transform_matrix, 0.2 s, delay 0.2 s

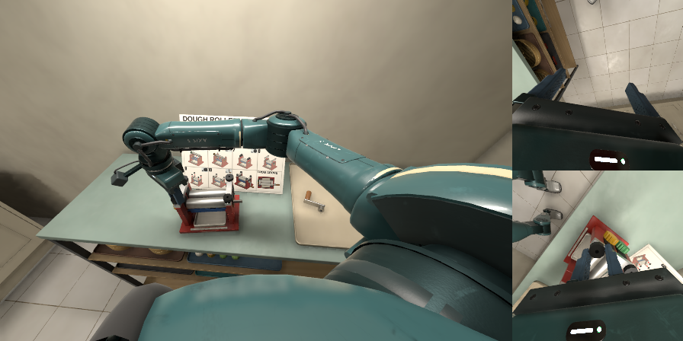R 488 -3 159, 0 0 -100, 93 37 0, 27. L 274 419 253, 0 0 -100, -50 87 0, 110. Base. Head -31 43. Camera 99 -43 560, 62 -38 -69, -52 -86 0
right matrix: -0.369 0.930 0.002 0.488 0.930 0.369 -0.002 -0.003 -0.003 0.001 -1.000 0.159; gripper: 0.027
left matrix: -0.865 -0.501 0.004 0.274 -0.501 0.865 -0.001 0.419 -0.003 -0.003 -1.000 0.253; gripper: 0.110
base: 0.000 0.000 0.000
head: -0.542 0.755

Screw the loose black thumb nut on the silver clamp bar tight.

right matrix: 0.506 0.863 0.006 0.490 0.863 -0.506 -0.003 -0.002 0.000 0.007 -1.000 0.158; gripper: 0.000
left matrix: -0.865 -0.501 0.004 0.274 -0.501 0.865 -0.002 0.419 -0.002 -0.003 -1.000 0.253
